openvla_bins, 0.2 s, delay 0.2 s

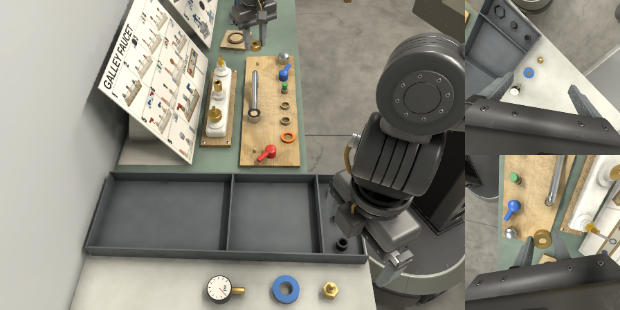R 64 -316 1071, 7 62 78, -91 36 -20, 35. L 182 127 551, 7 62 78, 42 69 -58, 110. Camera 761, -7 -62 -78

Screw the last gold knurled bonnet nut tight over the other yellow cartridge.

108 127 116 127 126 125 68 128 128 128 128 128 128 255
